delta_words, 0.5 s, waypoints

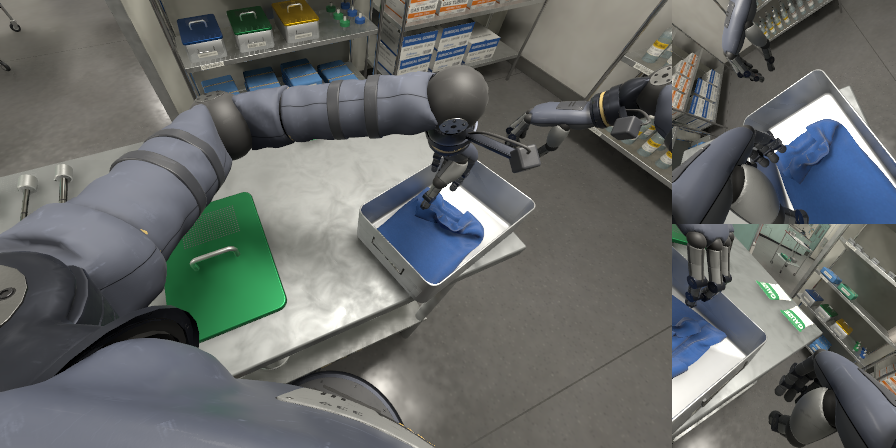R 389 437 470, -10 99 3, -74 -9 67, 18, tips 15 30 124, 21 63 126, 4 64 125, -13 64 121, -27 66 109. L 190 421 347, -17 98 -12, -71 -21 -67, 72, tips 15 -5 125, 21 -95 126, 4 -88 126, -13 -89 122, -27 -88 110. Camera 539, 0 83 55, 100 0 0

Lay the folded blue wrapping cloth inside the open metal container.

R right 0 open 1t500500501m500500500r500500501l500500500 L right 19 down 8 away 20 tipaway 5 cw 6 tipright 2 close 40t500480500i500521499m500521499r500520500l500517500
